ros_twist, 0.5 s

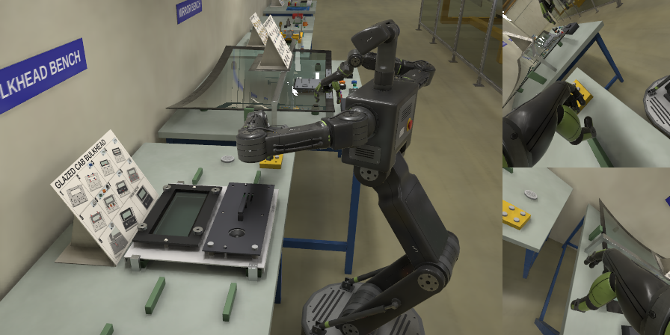R 379 -397 197, 0 0 -100, 98 18 0, 81, tips 15 -1 125, 24 94 126, 7 95 125, -10 40 66, -21 40 59. L 399 76 88, 0 -4 -100, -11 99 -4, 14, tips 17 -27 106, 17 -68 107, 6 -43 74, -10 -41 67, -21 -39 60. Base. Camera -417 1529 846, 48 -76 -43, -85 -53 -1

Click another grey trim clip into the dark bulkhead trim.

right_twist: {linear: {x: 0.000, y: -0.001, z: 0.000}, angular: {x: 0.00, y: 0.00, z: 0.00}}
right_gripper: {position: 0.081}
right_thumb: {thumb_x: 0.000, thumb_y: 0.000, thumb_z: 0.000}
right_index: {index_x: 0.000, index_y: 0.000, index_z: 0.000}
right_middle: {middle_x: 0.000, middle_y: 0.000, middle_z: 0.000}
right_ring: {ring_x: 0.000, ring_y: 0.000, ring_z: 0.000}
right_little: {little_x: 0.000, little_y: 0.000, little_z: 0.000}
left_twist: {linear: {x: 0.094, y: -0.210, z: -0.003}, angular: {x: 0.02, y: 0.01, z: -0.40}}
left_gripper: {position: 0.014}
left_thumb: {thumb_x: 0.000, thumb_y: 0.000, thumb_z: 0.000}
left_index: {index_x: 0.000, index_y: 0.000, index_z: 0.000}
left_middle: {middle_x: 0.000, middle_y: 0.000, middle_z: 0.000}
left_ring: {ring_x: 0.000, ring_y: 0.000, ring_z: 0.000}
left_little: {little_x: 0.000, little_y: 0.000, little_z: 0.000}
cmd_vel: {linear: {x: 0.000, y: 0.000}, angular: {z: 0.000}}
